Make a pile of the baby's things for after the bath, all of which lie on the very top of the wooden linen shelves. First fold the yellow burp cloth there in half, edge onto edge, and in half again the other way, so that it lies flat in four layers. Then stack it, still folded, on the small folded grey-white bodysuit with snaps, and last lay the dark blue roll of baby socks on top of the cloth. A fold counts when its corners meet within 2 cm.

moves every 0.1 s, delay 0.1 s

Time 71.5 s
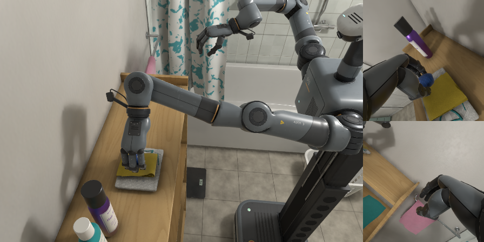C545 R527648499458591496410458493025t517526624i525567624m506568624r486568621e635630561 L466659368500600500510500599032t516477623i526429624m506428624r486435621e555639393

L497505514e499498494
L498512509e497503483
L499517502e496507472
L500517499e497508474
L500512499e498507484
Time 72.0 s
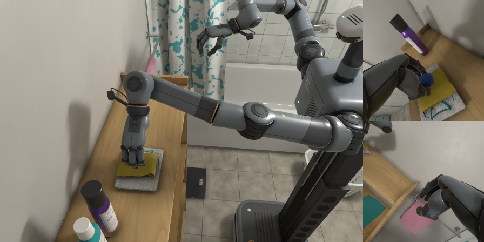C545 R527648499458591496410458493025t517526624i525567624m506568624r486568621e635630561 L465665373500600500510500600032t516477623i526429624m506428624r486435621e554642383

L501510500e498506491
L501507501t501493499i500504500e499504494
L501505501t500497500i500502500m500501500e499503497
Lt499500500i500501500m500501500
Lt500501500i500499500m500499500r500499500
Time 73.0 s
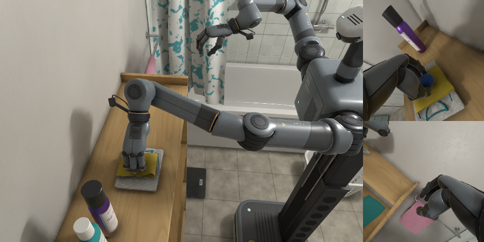C545 R527648499458591496410458493025t517526624i525567624m506568624r486568621e635630561 L465669373500600500510500600035t516479624i526427624m506427624r486433621e554644380

Lr500495500
Lt501502500r499493500
hold
Lt501500500m500501500r500497500
Lt500503500i500497500m500497500r500496500
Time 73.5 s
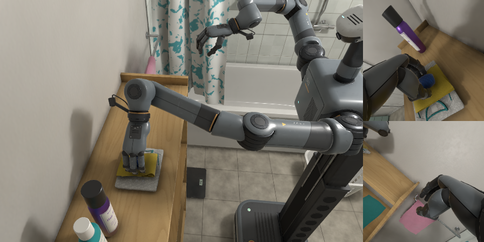C545 R527648499458591496410458493025t517526624i525567624m506568624r486568621e635630561 L465669373500600500510500600042t517482624i526424625m506424625r485424621e554644380

L500499500t499500500i500499500m500501500r500500499
L500498500t500505500i500495500m500495500r500495500
hold
L501498500
Lt500502500
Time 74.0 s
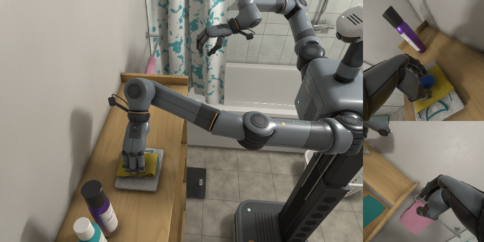C545 R527648499458591496410458493025t517526624i525567624m506568624r486568621e635630561 L465669373500600500510500600050t517486624i527420625m506420625r484420621e554644380

L500500500
hold
hold
L500497500t500506500i501494500m500494500r499494500
L500492500t500510500i501490500m500490500r499490500
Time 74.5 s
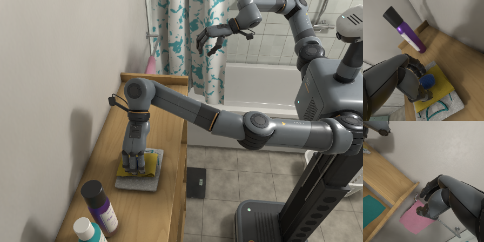C545 R527648499458591496410458493025t517526624i525567624m506568624r486568621e635630561 L465668373500600500510500600052t517488624i527419625m506419625r484419621e554643381

L500486500
L501481501500500499500e502483528
L503476501i500498500m500498500e505479516
L506471500499500501500e503481490
L513478497t500506500i501494500m500494500r499494500e502488463
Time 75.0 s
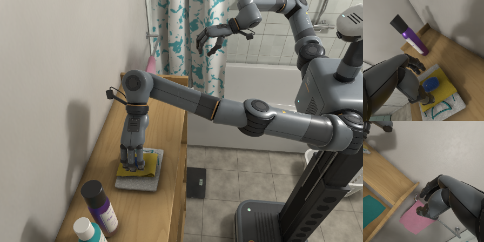C545 R527648499458591496410458493025t517526624i525567624m506568624r486568621e635629561 L465659373500600500510500600072t517497624i528409625m506409625r483409621e556635386

L519482496t500511500i501489500m500489500r499490500e506488452
L523483494t500514498i501486498m500485499r499488500e512481454
L531480495501500501500m500489500e520468454
L540477496r499493500e529459456
L545475496500500499500e533459465
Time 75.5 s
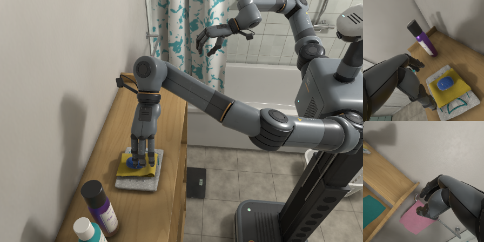C545 R526648498458591496410458493025t517526624i525567624m506568624r486568621e635629561 L478648371499600500510500600096t517511622i529397625m506393625r482396621e565621361

L546475496e534463474
L540478496e532469480
L533483496e527476486
L522488496e520484492
L513492498e512490496
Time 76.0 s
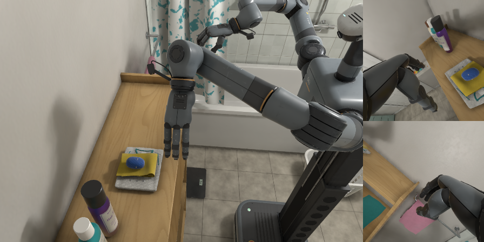C545 R527648499458591496410458493025t517526624i525567624m506568624r486568621e635630561 L499637369500600500510500600096t516513622i529398625m506393625r482393621e580606350

L506495500e506495498
L502498501
hold
hold
hold
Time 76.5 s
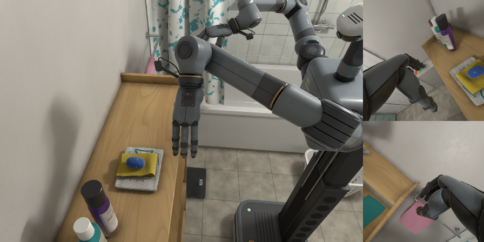C545 R527648499458591496410458493025t517526624i525567624m506568624r486568621e635629561 L502636369500600500510500600096t516513622i529398625m506393625r482393621e582605350

hold
hold
hold
hold
hold
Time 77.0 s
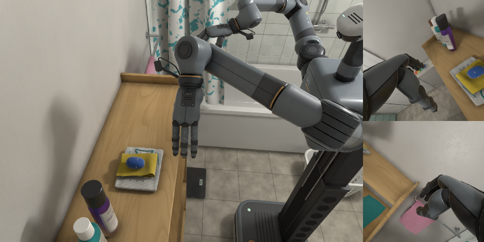C545 R527648499458591496410458493025t517526624i525567624m506568624r486568621e635629561 L502636369500600500510500600096t516513622i529398625m506393625r482393621e582605350

hold
hold
hold
hold
hold
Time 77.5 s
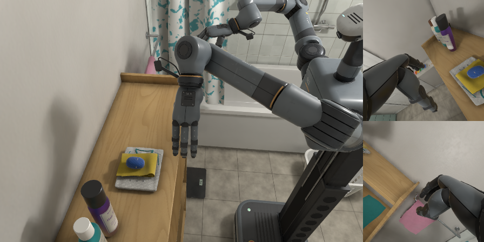C545 R527648499458591496410458493025t517526624i525567624m506568624r486568621e635629561 L502636369500600500510500600096t516513622i529398625m506393625r482393621e582605350

done
